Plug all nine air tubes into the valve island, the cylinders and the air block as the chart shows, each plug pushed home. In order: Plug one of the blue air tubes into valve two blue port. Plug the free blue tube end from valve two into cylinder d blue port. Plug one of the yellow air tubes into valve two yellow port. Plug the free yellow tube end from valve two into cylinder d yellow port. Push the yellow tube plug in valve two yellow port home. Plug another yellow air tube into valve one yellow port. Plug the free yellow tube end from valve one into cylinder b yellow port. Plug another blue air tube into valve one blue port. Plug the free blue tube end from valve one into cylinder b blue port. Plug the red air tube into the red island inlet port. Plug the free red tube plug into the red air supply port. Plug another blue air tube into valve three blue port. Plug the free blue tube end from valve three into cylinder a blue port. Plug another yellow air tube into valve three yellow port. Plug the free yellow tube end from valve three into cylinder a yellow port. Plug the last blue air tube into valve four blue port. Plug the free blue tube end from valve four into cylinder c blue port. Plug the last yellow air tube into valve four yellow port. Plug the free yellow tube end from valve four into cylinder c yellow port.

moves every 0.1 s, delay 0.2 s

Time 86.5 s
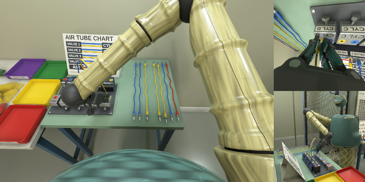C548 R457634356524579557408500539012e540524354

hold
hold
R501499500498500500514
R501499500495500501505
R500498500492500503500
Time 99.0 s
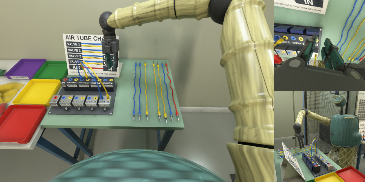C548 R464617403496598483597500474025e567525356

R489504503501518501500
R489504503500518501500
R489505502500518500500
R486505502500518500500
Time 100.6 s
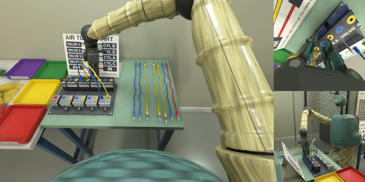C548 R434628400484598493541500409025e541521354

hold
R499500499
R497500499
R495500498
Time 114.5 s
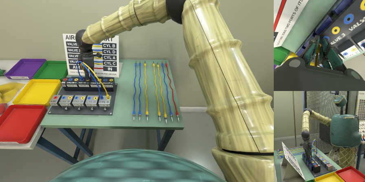C548 R427632396484598493541500409012e535524354

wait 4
R500500500500500500514
R500500500500500500511
hold
hold
hold
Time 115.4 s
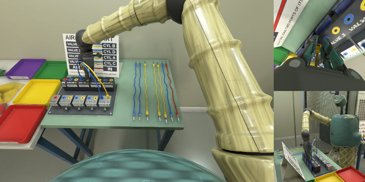C548 R427632397484598493541500409025e535524354

hold
R500500499500500500476
hold
R500499500
hold
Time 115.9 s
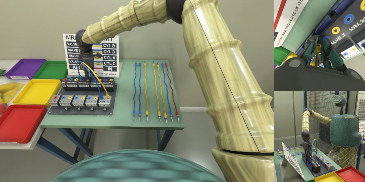C548 R427632396484598493541500409013e535524354

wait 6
R501501500
R501504500
R501505500
R501506500
hold
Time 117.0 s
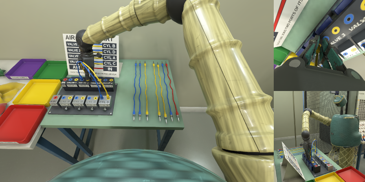C548 R427632397483598493541500409012e536525354

R500506500
hold
hold
hold
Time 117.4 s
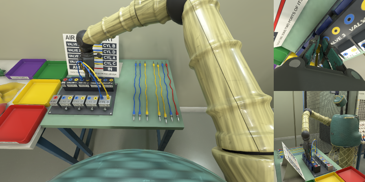C548 R427632397483598492541500409012e536525354

R500506500
R500507500
R500509500
R500510499
R500511499
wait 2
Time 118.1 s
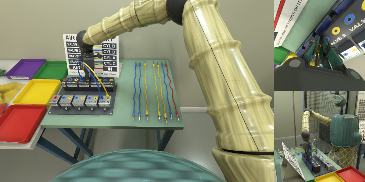C548 R427633397482598493541500409012e536525355

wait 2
R500508500
R499505500
R499502500
R500500500501500498500
R500500500
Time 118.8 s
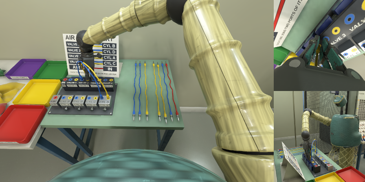C548 R427632397483598492541500409012e536525354

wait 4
R500499500
hold
R500498500
R500497500
hold
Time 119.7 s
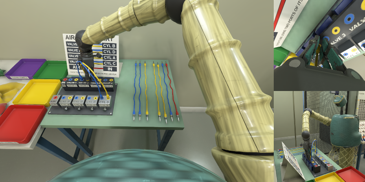C548 R427632396484599493541500409012e535524354

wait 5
R501496500
hold
R500496500
hold
hold
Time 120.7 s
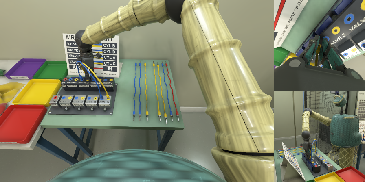C548 R427632396485599493541500409012e535524353

hold
hold
hold
R500495500
R500494500
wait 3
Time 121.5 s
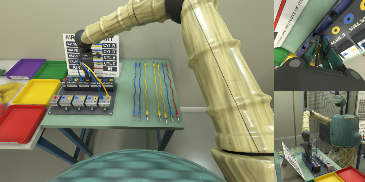C548 R427632396485599493541500409012e534524353

hold
hold
R501496500
R501495500
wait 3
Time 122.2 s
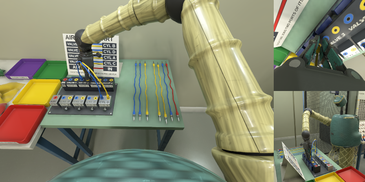C548 R427631396485599493541500409012e535524353

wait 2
R501492500
R501489500
R501487500
R501486500
R501487500
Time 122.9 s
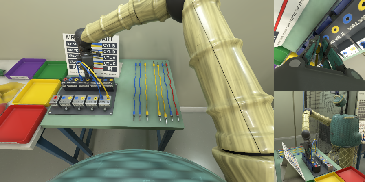C549 R427630396485599493541500409012e535523353

R501491500
R501496500
hold
hold
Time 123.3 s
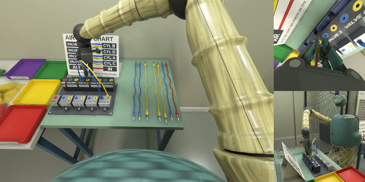C548 R428625397484599493541501409012e536520352

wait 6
R499501499
hold
R499502499499500501500
R499503500
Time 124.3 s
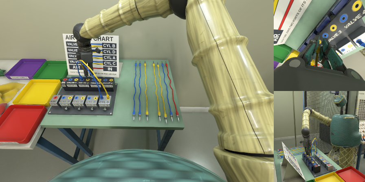C548 R428625396484599493541500409012e536520352

R500504501
R500505500
R499505500
R500504500
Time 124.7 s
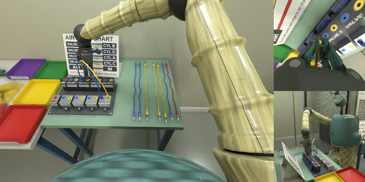C548 R427626396483598492541500409012e536522353

R500504500
R500506499
R500507499
R499507499
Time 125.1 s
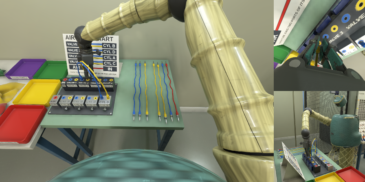C548 R427628397483598492541500409012e536523354

R499506499
R500505498
R500505498
R500505499
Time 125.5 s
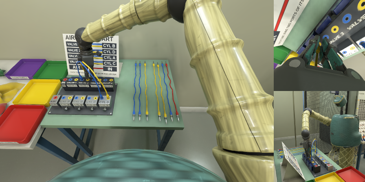C548 R427630397483598493541500409012e536523354

hold
R499505499500500499500
hold
hold
